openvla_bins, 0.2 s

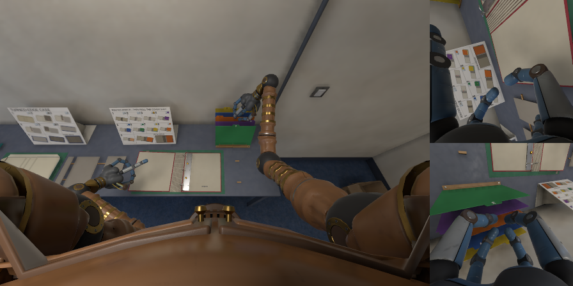R 151 -180 953, -46 46 76, -59 -80 12, 29, tips 0 -25 178, 22 0 177, 0 24 177, -23 0 177. L -509 153 885, 29 -22 93, 44 90 8, 24, tips 0 22 162, 143 0 160, 0 -22 163, -146 0 158. Base. Head 0 60. Camera 1011, 0 -49 -87

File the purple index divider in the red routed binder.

127 133 140 129 126 120 7 128 132 126 123 128 125 128 123 125 133 128 125 128 128 128 128 128 128 31 128 128 128 128 128 128 128 128 128 128 128 128 128 128 128 128 128
